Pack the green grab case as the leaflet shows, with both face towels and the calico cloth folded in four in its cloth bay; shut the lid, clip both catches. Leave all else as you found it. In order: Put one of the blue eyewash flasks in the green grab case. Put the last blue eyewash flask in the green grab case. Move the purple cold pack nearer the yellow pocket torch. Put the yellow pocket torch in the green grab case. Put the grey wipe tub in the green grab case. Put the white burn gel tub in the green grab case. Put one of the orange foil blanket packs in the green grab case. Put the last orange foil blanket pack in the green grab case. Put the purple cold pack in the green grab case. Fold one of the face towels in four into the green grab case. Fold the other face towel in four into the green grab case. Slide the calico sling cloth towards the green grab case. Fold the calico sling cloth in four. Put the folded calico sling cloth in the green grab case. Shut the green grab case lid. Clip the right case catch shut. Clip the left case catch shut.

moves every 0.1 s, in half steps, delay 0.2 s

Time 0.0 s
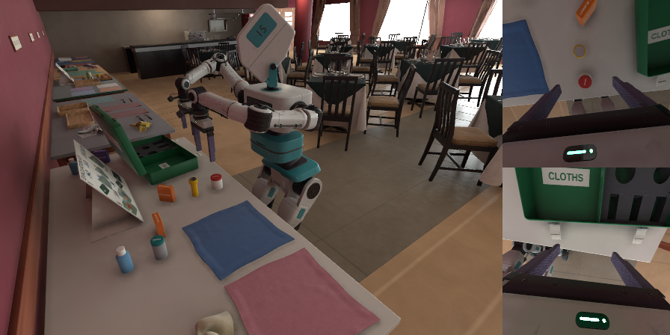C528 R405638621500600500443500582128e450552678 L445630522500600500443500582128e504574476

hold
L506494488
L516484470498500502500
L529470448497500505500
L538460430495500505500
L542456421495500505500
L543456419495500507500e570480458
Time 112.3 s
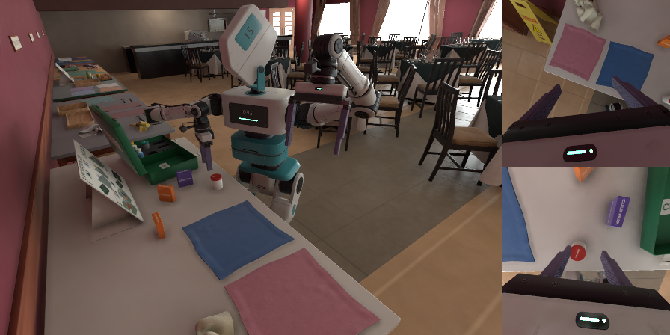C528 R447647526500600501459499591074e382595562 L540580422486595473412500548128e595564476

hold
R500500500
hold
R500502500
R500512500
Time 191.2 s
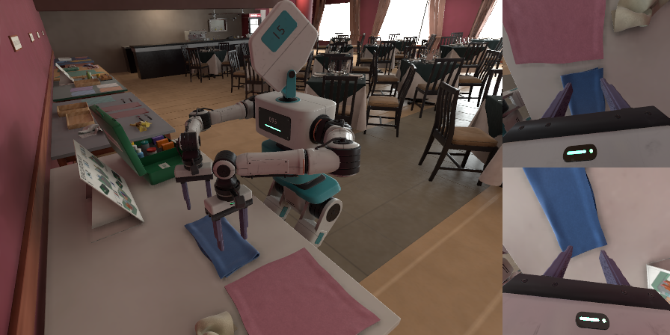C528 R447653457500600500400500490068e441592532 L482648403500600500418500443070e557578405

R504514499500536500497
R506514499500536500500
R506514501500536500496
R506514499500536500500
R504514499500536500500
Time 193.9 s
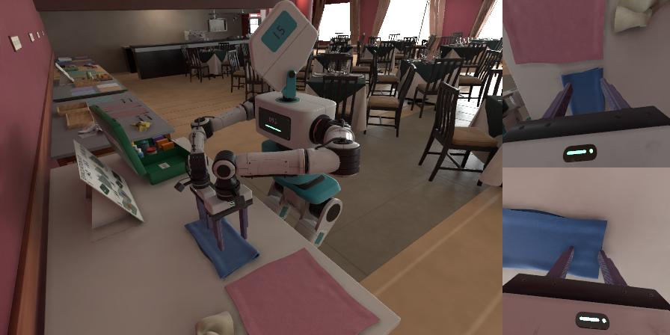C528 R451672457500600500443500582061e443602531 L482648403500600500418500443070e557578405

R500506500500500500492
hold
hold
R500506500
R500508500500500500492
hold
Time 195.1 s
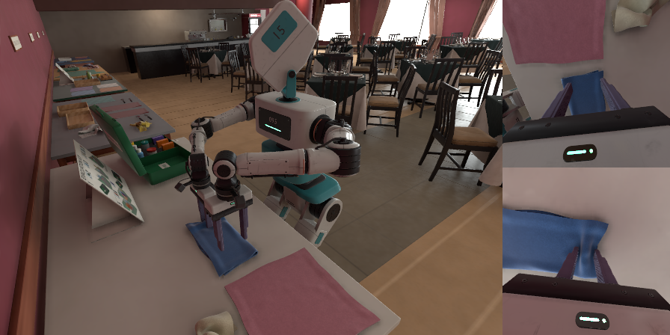C528 R451673457500600499443500582038e442603531 L482648403500600500418500443070e557578405

R498508502502500500493
hold
hold
hold
R500508502500500500493
hold
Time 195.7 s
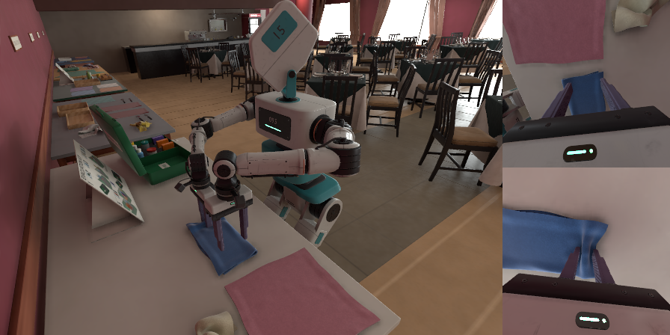C528 R451673457500600500443500582031e442603531 L482648403500600500418500443070e557578405

hold
hold
R500508502502500500492
hold
R498508502
hold
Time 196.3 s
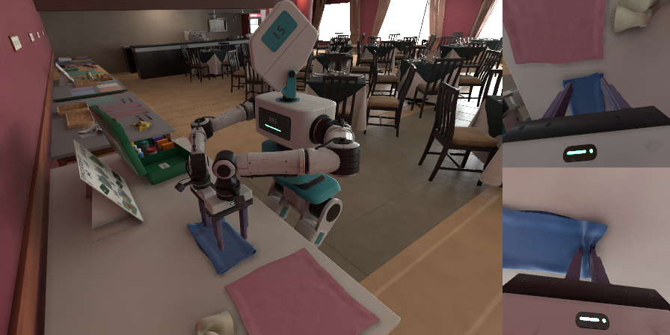C528 R451673457500600499443500582018e442603532 L482648403500600500418500443070e557578405

R498506502500500500491
R498508502500500500491
R498508502502500500494
R498508502502500500494
R498508502502500500494
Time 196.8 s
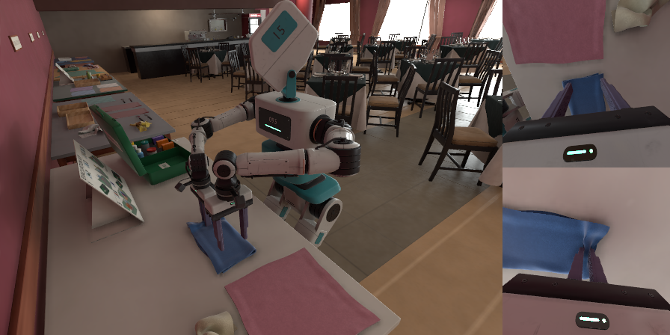C528 R451673457500600499443501582012e442603532 L482648403500600500418500443070e557578405

R498506502500500500494
R498506502500500500494
R498508502
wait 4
R497486503
R497462505
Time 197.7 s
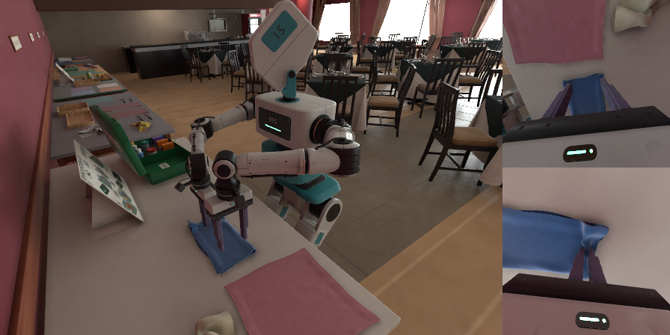C528 R451673456500600499443501582011e442603532 L482648403500600500418500443070e557578405

R497436503
R498416502502502500500
R498408502
R497410505502500502500
R495410507e501448504
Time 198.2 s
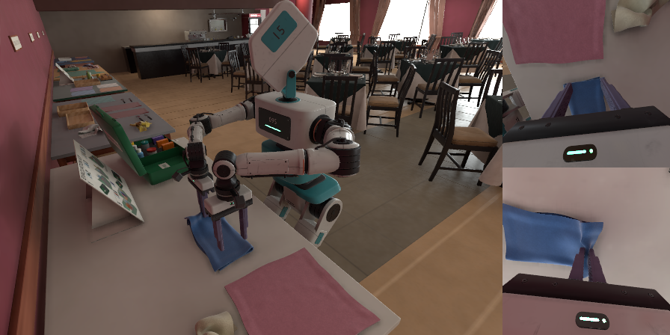C528 R451660457500600500443501582010e441597532 L482648403501600500418501443070e557578405

R492412512e499448506
R486414522e496454511
R484418528e493448524
R480422537e491442531
R475426545502498500500e491436541
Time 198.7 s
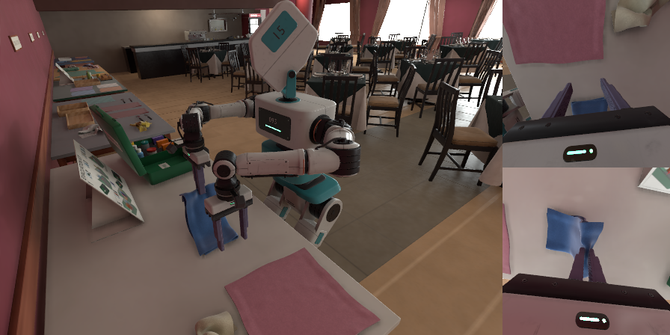C528 R449635460500600500443500582010e441584533 L482648403500600500418500443070e557578405

R472430549e493434549
R473432551500498500500e494442546
R471434554500498500500e495450550
R470438556502498500500e499450551
R468444558502498500500e502450555
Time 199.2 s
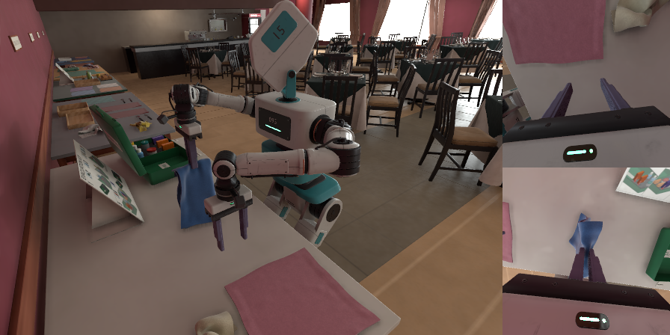C528 R442615472500600500442500582010e439567545 L482648403500600500418501443070e557579405

R469452562e501460557
R467458565500498500500e499468560
R466466567e499476560
R464474570502498500500e497484560
R464480570502498500500e500484562
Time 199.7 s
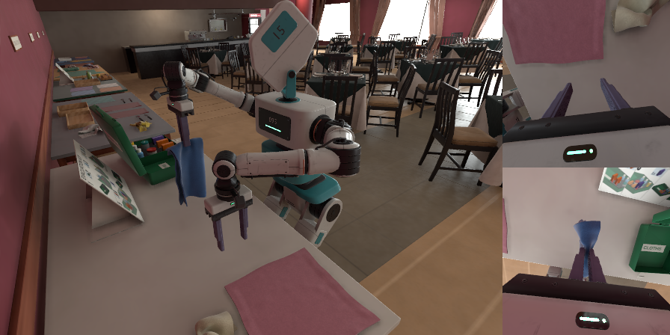C528 R434601489500600500441499580010e438555561 L482648403500600500418501443070e557578405

R464484570500498500500e500490562
R466486569500498500500e503492559
R466488569502496500500e506492556
R464488570e506496554
R464490570e508494554
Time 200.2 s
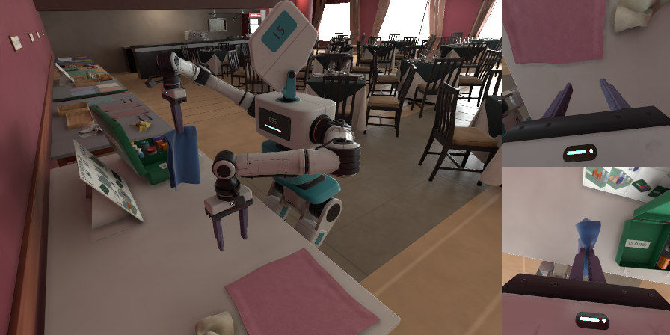C528 R424595508500600500439500579010e438552578 L482648403501600500418501443070e557579405

R464490570500498500500e510496553
R466490569e509500549
R466490567e512498544
R463492564502498502500e511500539
R463496562e505508532
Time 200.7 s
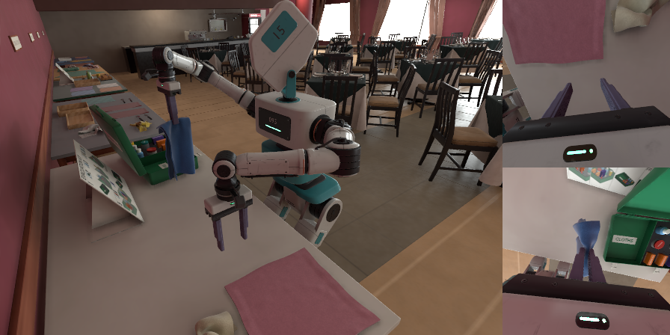C528 R415592527500600500437500578010e441551593 L482648403500600500418500443070e557578405

R464500557e502514528
R462504552e501514524
R463506547500498500500
R465508545
R465510545
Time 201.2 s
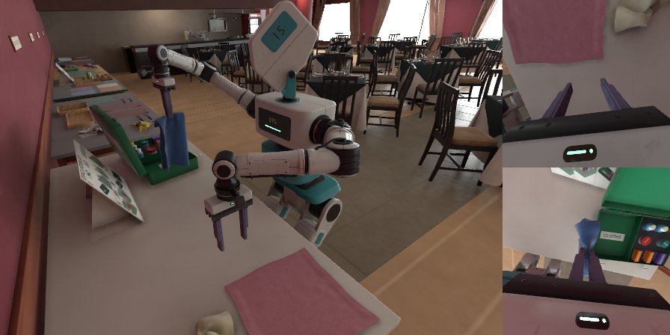C528 R405592544500600501437499577010e442553602 L482648403501600500418501443070e557579405

R463510543
R464510541
R466508540
R473506533
R481504523
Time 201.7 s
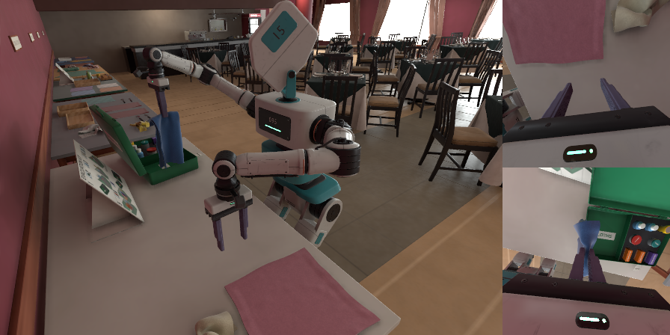C528 R395594556500600500436500577010e441558606 L482648403500600500418500443070e557579405

R490502510
hold
hold
hold
hold
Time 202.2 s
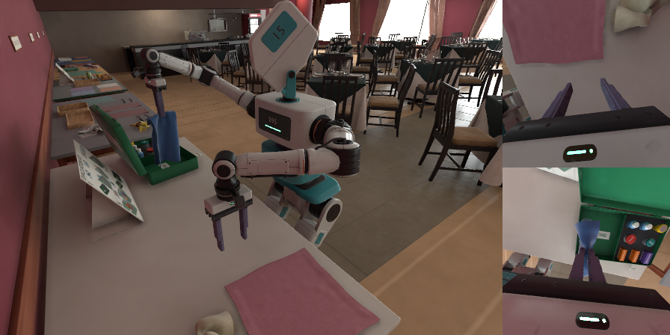C528 R390595561500600501436500577010e441559607 L482648403500600500418500443070e557579405

hold
hold
R500500500
hold
hold
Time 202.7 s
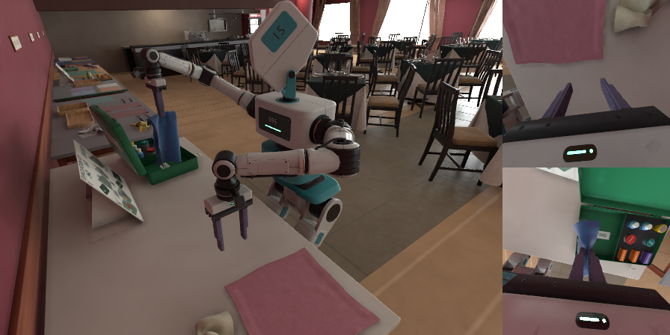C528 R390595561500600501436499577010e441559607 L482648403500600500418500443070e557579405

hold
hold
hold
hold
hold
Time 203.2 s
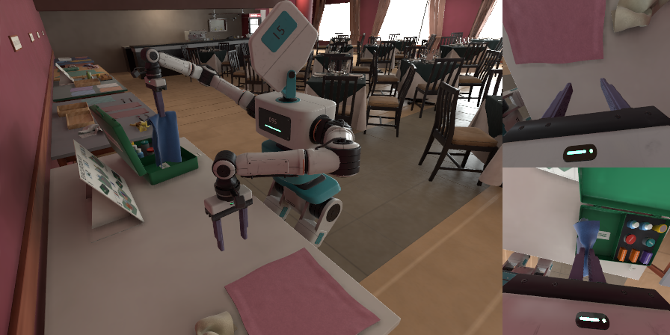C528 R390595561500600501436499577010e441559607 L482648403500600500418500443070e557579405

hold
hold
hold
hold
R496502509e503496503
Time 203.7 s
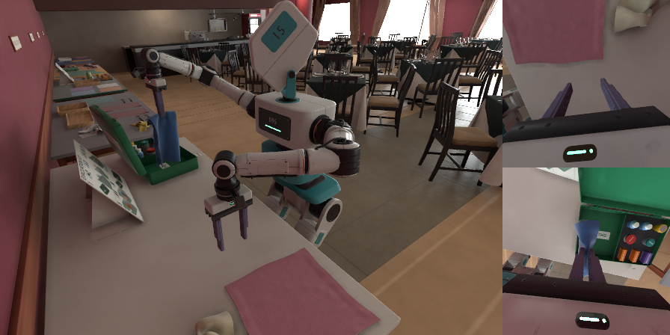C528 R390595561500600501436499577010e441559607 L482648403500600500418500443070e557579405

R492508518e504500509
R490518521
R490528519
R494536512
R498542502
